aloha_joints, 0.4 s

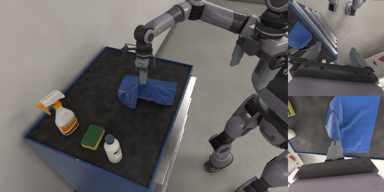R joints 107 53 -109 77 -74 79 59, 534 -358 1004, 11 13 -99, -60 -78 -17, 2. L joints 137 -2 -96 73 -43 97 -105, 338 -49 1228, 0 0 -100, 0 100 0, 94. Torso joints 389. Camera 756 214 1595, -24 -62 -75, -92 39 -3
[2.395, -0.030, -1.674, 1.275, -0.745, 1.696, -1.825, 1.00, 1.866, 0.922, -1.900, 1.343, -1.292, 1.374, 1.031, 0.02, 0.389]

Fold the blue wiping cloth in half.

[2.395, -0.028, -1.675, 1.277, -0.746, 1.695, -1.825, 1.00, 1.859, 1.082, -1.893, 1.443, -1.307, 1.335, 0.973, 0.00, 0.389]
